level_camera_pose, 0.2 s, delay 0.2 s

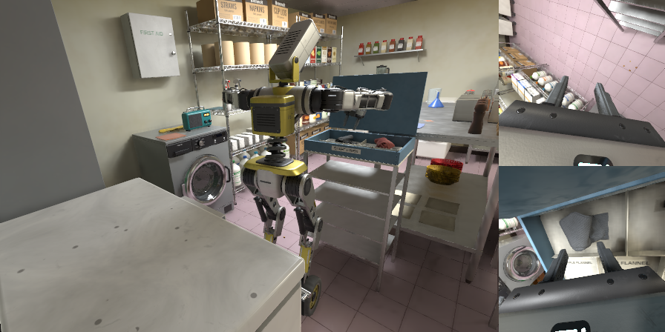R 604 339 1536, -18 95 24, 71 29 -64, 55. L 223 290 1678, 33 82 47, -48 58 -66, 50. Base. Camera 1266, -2 34 94, 100 6 0
R651585634482595524571529436055 L556573669533582547452558434050 B500500500

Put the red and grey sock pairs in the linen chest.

R645589641499600509573507432055
